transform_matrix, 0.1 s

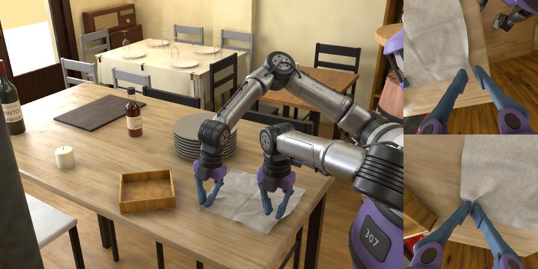R 562 -226 15, 14 7 -99, -70 71 -5, 1. L 410 -80 61, 0 0 -100, -71 71 0, 14. Camera 738 739 711, -16 -88 -44, -98 19 -3
right matrix: -0.696 -0.703 0.143 0.562 -0.702 0.709 0.066 -0.226 -0.148 -0.054 -0.988 0.015; gripper: 0.001
left matrix: -0.708 -0.707 -0.002 0.410 -0.707 0.708 0.000 -0.080 0.001 0.001 -1.000 0.061; gripper: 0.014

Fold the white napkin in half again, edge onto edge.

right matrix: -0.696 -0.703 0.143 0.562 -0.702 0.709 0.067 -0.226 -0.148 -0.054 -0.987 0.014; gripper: 0.002
left matrix: -0.708 -0.707 -0.002 0.415 -0.707 0.708 0.000 -0.086 0.002 0.001 -1.000 0.067
